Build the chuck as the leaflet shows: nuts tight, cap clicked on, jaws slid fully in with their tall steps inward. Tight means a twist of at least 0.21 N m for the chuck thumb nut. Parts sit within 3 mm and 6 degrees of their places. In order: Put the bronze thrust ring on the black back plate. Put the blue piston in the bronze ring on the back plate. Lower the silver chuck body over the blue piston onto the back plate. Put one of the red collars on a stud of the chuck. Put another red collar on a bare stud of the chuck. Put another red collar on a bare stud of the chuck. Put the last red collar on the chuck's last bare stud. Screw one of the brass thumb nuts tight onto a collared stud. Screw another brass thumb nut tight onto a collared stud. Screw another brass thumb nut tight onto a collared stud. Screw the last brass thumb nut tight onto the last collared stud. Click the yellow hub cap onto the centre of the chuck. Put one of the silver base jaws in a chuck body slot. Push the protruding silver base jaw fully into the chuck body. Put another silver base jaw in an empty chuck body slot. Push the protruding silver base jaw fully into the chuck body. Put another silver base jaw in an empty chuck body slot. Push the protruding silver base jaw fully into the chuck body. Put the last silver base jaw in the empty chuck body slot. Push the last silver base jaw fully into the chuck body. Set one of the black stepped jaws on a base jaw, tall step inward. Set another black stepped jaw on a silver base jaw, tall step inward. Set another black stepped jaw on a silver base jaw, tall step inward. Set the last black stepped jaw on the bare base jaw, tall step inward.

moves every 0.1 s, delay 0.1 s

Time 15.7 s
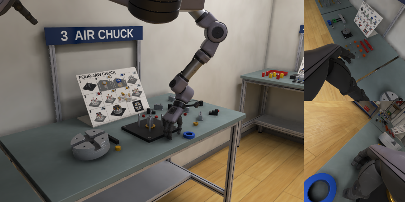C517 R532633546500600500433500426060t515504624i523580626m505577625r489540566l473538559e578511563 L416504420504581559577460550096t515512623i526395624m505394625r484394622l460398603e506485374

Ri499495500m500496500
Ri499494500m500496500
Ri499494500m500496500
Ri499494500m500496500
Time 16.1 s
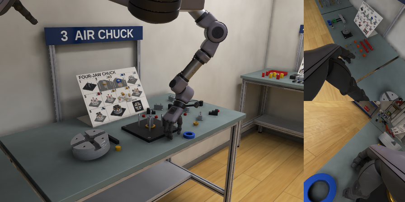C517 R532633546500600500433500426053t515505624i523573626m505572625r489540566l473538559e578511563 L416504420504581559577460550096t515512623i526395624m505394625r484394622l460398603e506485374

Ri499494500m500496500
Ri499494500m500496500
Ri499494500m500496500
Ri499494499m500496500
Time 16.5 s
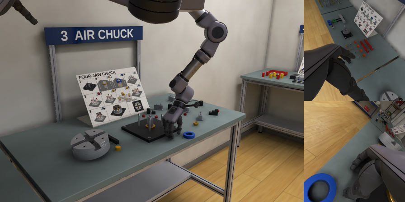C517 R532633546500600500433500426046t515505624i522565626m505566625r489540566l473538559e578511563 L416504420504581559577460550096t515512623i526395624m505394625r484394622l460398603e506485374

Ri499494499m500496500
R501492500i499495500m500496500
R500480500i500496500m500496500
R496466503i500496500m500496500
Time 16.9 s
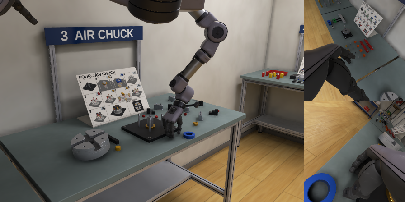C517 R532632546501600500433500426040t515505624i521558625m505562625r489540566l473538559e579510563 L416504420504581559577460550096t515512623i526395624m505394625r484394622l460398603e506485374

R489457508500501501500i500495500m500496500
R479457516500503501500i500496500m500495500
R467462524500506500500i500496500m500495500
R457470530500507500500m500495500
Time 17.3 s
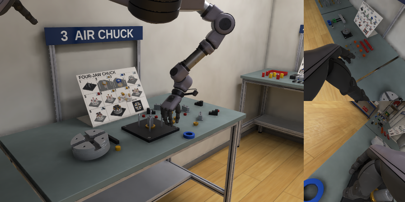C517 R528617549500600500432500427035t515505624i521553625m505557625r489540566l473538559e586501562 L416504420504581559577460550096t515512623i526395624m505394625r484394622l460398603e506485374

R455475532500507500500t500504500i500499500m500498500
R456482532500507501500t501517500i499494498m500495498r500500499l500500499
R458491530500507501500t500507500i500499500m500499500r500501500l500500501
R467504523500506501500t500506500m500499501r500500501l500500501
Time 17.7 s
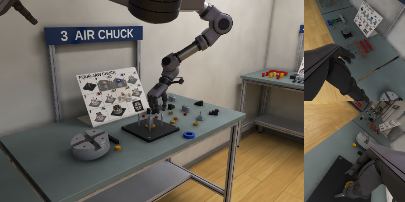C517 R510606562500600499425500434026t515510624i521550625m505552625r489540566l473538559e585502574 L416504421504581559577460550096t515512623i526395624m505394625r484394622l460398603e506485374

R480515513t500504500m500500501r500500501
R494517504t500508500i500501500
Rt500510500
Rt500510500l500500499
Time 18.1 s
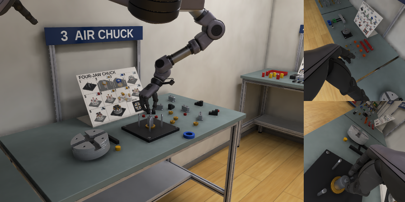C517 R501610568500600499422499438016t515519625i521550625m505551625r489540566l473538560e578508580 L416504420504581559577460550096t515512623i526395624m505394625r484394622l460398603e506485374

R501500500t500509500
Rt500508500
Rt500508500i500502500m500502500
R505496498500497500500t500502500i501512501m500510500
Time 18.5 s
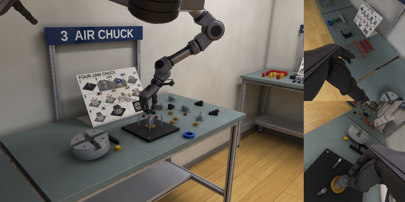C517 R501611568500600499422499438004t515532625i521550625m505550625r489540566l473538559e578508580 L416504420504581559577460550096t515512623i526395624m505394625r484394622l460398603e506485374

R512491495500492500500t500497500i501516501m500514500
R525492491500484499500t500492500i501514500m500514500
R538499486500476499500t500490500i501511499m500512500
R550507482500469500500t500489500i501510500m500511500
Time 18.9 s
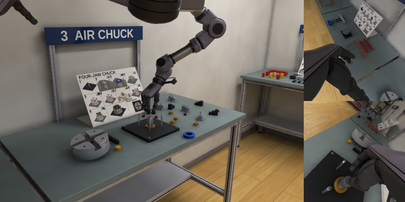C517 R506608566500600500429500430019t515530625i522565626m505564625r489540566l473538559e581505581 L416504420504581559577460550096t515512623i526395624m505394625r484394622l460398603e506485374

R555511479500465500500t500488500i501511500m500511500
R559513477500462500500t500488500i501511500m500511500
R558514477500462499500t500488500i501511500m500511500
R556515479500464499500t500489500i501511500m500511500
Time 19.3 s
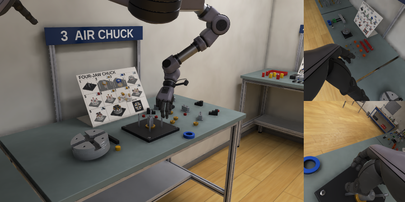C517 R527612558500600501469500405047t515516625i523578625m505578625r489540566l473538559e584502577 L416504420504581559577460550096t515512623i526395624m505394625r484394622l460398603e506485374

R550515480499467499500t500489500i501510500m500511500
R540515484499474499500t500492500i501508500m500508500
R526517489500482499500m500505500
R514513495500490499500
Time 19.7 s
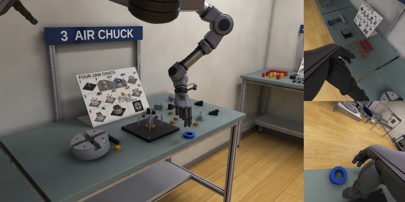C517 R548618551500600500514500401074t515503625i525591626m505591625r489540566l473538559e584503566 L416504420504581559577460550096t515512623i526395624m505394625r484394622l460398603e506485374

R506507497
hold
hold
R500502500t500499500
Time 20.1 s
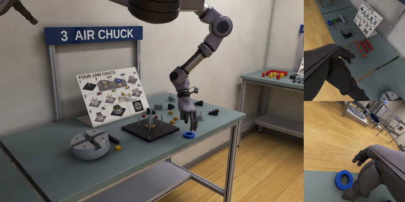C517 R552621549500600500523500403078t515501625i525593626m505593625r489540566l473538559e583505563 L416504421504581559577460550096t515512623i526395624m505394625r484394622l460398603e506485374

R499513500501500500500t500502500i500497500m500496500
R499525500t500503500i500496500m500495500
R498529500i500496500m500495500
R499527501t500503500i500496500m500495500
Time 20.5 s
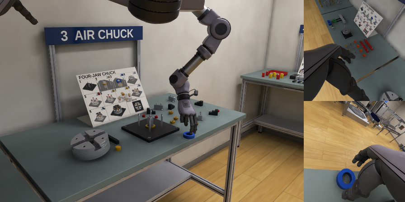C517 R551628549500600501523500403072t515502625i524590626m505589625r489540566l473538559e578510563 L416504420504581559577460550096t515512623i526395624m505394625r484394622l460398603e506485374

R500516500t500503500i500496500m500495500
Rt500503500i500496500m500495500
R501500500t500503500i500496500m500495500
Rt500503500i500496500m500495500
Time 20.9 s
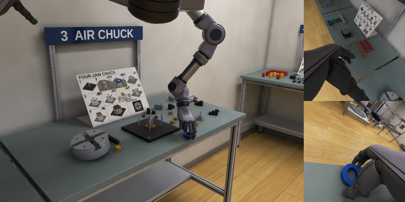C517 R551633549500600501523501403064t515506625i524585626m505583625r489540566l473538559e576513563 L416504420504581559577460550096t515512623i526395624m505394625r484394622l460398603e506485374

Rt500503500i500496500m500495500
Rt500504500i500495500m500495500
Rt500504500i500495500m500495500
Rt500504500i500495500m500495500
